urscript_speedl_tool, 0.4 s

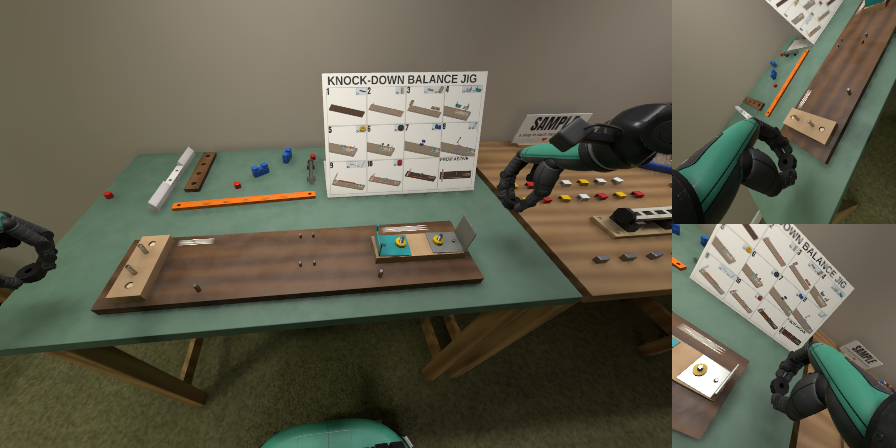R 336 288 347, 0 100 0, -8 0 100, 23, tips 15 27 124, 24 65 126, 6 65 125, -10 43 56, -22 41 51. L -451 309 197, 0 100 0, -40 0 -92, 23, tips 15 -28 124, 24 -64 125, 6 -66 125, -10 -43 56, -22 -42 51. Base. Head -5 38. Camera 431, 1 72 69, 100 -1 0

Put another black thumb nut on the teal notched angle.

speedl(in_tool([0.091, -0.012, -0.006, 0.00, -0.01, -0.22]), a=5) # right
rq_move(234) # right
set_thumb([-0.001, -0.003, 0.001]) # right
set_index([0.000, 0.000, 0.000]) # right
set_middle([0.000, 0.000, 0.000]) # right
set_ring([0.000, -0.003, 0.003]) # right
set_little([0.000, 0.000, 0.000]) # right
speedl(in_tool([0.098, -0.165, -0.008, 0.00, 0.01, 0.18]), a=5) # left
rq_move(235) # left
set_thumb([-0.001, -0.002, 0.000]) # left
set_index([0.000, 0.000, 0.000]) # left
set_middle([0.000, 0.000, 0.000]) # left
set_ring([0.000, 0.000, 0.000]) # left
set_little([0.000, 0.000, 0.000]) # left
set_base([0.000, 0.000, 0.000])
set_head([0.00, 0.00])
